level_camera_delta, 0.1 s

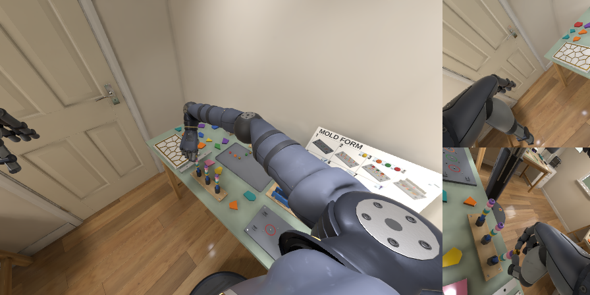R -123 521 474, -1 100 0, -8 0 -100, 3, tips 18 32 106, 18 58 107, 6 43 72, -10 40 65, -21 39 59. L -441 229 235, 0 100 0, 51 0 -86, 96, tips 15 12 123, 21 -106 124, 4 -106 125, -13 -107 122, -28 -104 102. Base. Head -31 44. Camera 668, 0 69 73, 100 0 0

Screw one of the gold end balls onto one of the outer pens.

R500501501500533500497t501504499i501496499m500500497r500500498l501500497 L500500500 B500500500 E501500
